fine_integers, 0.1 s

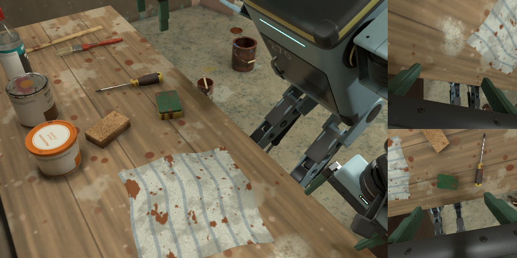R 476 -146 284, 0 0 -100, 0 -100 0, 110. L 424 434 133, 4 -30 -95, 12 -95 30, 110. Camera 824 600 672, -39 -62 -68, -85 53 0
47648,-14566,28410,31408,-2,6,11000,42382,43369,13340,28324,1858,328,11000

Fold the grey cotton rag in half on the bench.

47668,-14597,28402,31419,0,3,11000,43981,41542,12648,28613,761,103,11000
